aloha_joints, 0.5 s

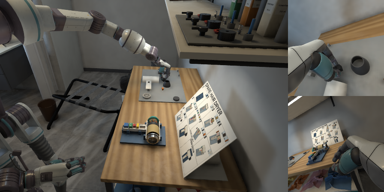R joints -4 43 -38 123 22 -9 60, 383 4 67, 8 86 -50, 97 5 25, 6, tips 22 45 153, 30 71 155, 6 71 154. L joints 20 81 -41 64 60 -31 54, 485 942 41, 1 0 -100, -62 -79 0, 6, tips 21 -38 153, 24 -75 155, 9 -54 91. Torso joints 559. Base. Camera 817 -338 728, -31 77 -56, 92 38 2
[0.349, 1.417, -0.708, 1.122, 1.054, -0.534, 0.951, 0.05, 0.021, -0.038, 0.153, 0.024, -0.075, 0.155, 0.009, -0.054, 0.091, -0.065, 0.748, -0.655, 2.143, 0.382, -0.150, 1.055, 0.05, 0.022, 0.045, 0.153, 0.030, 0.071, 0.155, 0.006, 0.071, 0.154, 0.559, 0.000, 0.000, 0.000]

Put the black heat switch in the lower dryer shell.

[0.339, 1.462, -0.703, 1.163, 1.079, -0.547, 0.960, 0.00, 0.022, -0.042, 0.152, 0.025, -0.071, 0.154, 0.009, -0.054, 0.085, -0.065, 0.748, -0.655, 2.142, 0.382, -0.150, 1.055, 0.05, 0.022, 0.045, 0.153, 0.030, 0.071, 0.155, 0.006, 0.071, 0.155, 0.559, 0.000, 0.000, 0.000]
